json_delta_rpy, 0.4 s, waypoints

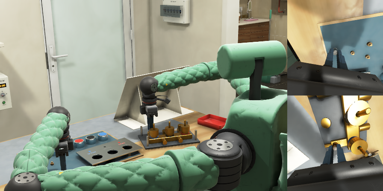R 621 -212 56, -1 0 -100, -74 67 0, 13. L 708 273 39, 0 0 -100, 74 -68 0, 13. Camera -335 1214 737, 55 -79 -29, -83 -56 -3

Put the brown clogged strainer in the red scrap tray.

{"right": {"position": {"x": -0.2, "y": -0.1, "z": 6.6}, "rotation": {"roll": 0.0, "pitch": -0.2, "yaw": -0.5}, "grip": 0.09}, "left": {"position": {"x": -0.1, "y": 0.2, "z": 6.4}, "rotation": {"roll": 0.2, "pitch": -0.1, "yaw": 0.9}, "grip": 0.09}}
